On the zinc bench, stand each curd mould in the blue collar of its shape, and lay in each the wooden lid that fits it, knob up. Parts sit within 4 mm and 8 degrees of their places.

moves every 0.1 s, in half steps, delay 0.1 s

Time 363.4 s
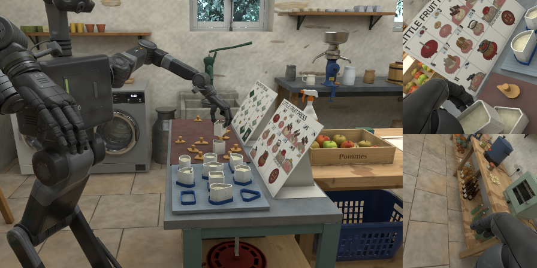C518 R430557406500600500589500455096t515488623i521606624m504606625r487607622l472604602e338539401 L521613614501600500416501555035t516479624i524429625m506430625r490457556l478458551e436535656

L480498422500548500500
L480498422500548500500
L480498422498548500500t500481496m500508497
L479498425498548500500
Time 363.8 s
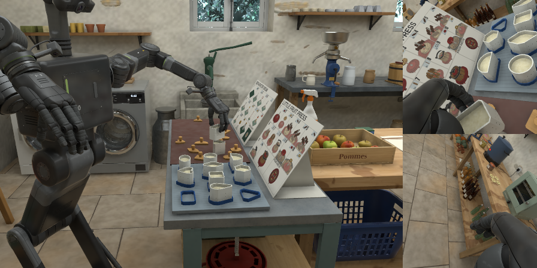C518 R430557406500600500589500455096t515488623i521606624m504606625r487607622l472604602e338539401 L517613598502600500439501580035t516479624i524429625m506430625r490457556l478458551e441539655

L479498425500546500500
L478498423500546500500
L478498423500548500500
L480498422500548500500
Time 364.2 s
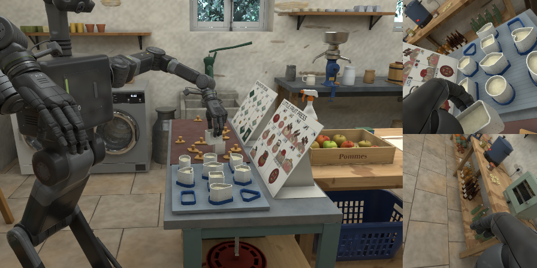C518 R430557406500600500589500455096t515488623i521606624m504606625r487607622l472604602e338539401 L513613585502600499465501594035t515479624i524429625m506430625r490457556l478458551e449544652

L480498422500548500500
L478498423500548500500
L479498425500548500500
L478498423500546500500
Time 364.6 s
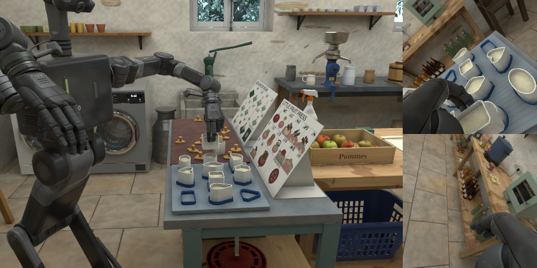C518 R430557406500600500589500455096t515488623i521606624m504606625r487607622l472604602e338539401 L509613569502600499499501600035t515479624i524429625m506430625r490457556l478458551e460549646

L479498425498546500500
L479498425498546500500e560522452
L479498425500548500500
L478498423500548500500
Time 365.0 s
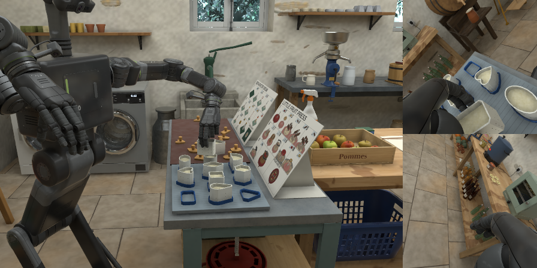C518 R430557406500600500589500455096t515488623i521606624m504606625r487607622l472604602e338539401 L504613552501600498536501593035t515479624i524429625m506430625r490457556l478458551e472555636

L477500425500546500500
L479498425500546500500
L479496425500548500500
L477498425498548500500e551516417
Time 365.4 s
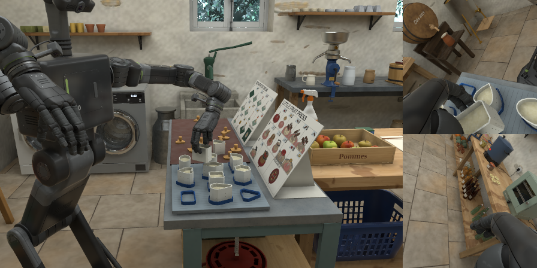C518 R430557406500600500589500455096t515488623i521606624m504606625r487607622l472604602e338539401 L499613536500600498565501576035t515479624i524429625m506430625r490457556l478458551e484560622

L477498425498548500500e548510412
L477498425500546498500
L477500425500546500500
L477504425500546500500
